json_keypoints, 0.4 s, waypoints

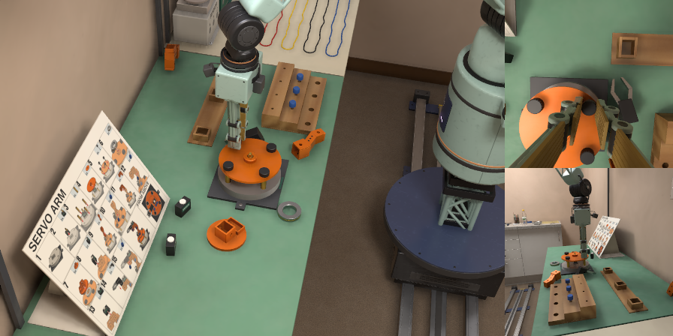R 698 451 102, 1 -1 -100, -11 -99 1, 24. Base. Camera 426 1780 1339, 12 -70 -71, -98 -20 4
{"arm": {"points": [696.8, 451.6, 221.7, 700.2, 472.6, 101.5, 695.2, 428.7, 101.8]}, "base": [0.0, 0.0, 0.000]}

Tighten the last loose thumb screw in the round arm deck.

{"arm": {"points": [697.3, 452.1, 221.6, 710.3, 464.9, 101.8, 686.7, 440.9, 101.4]}}
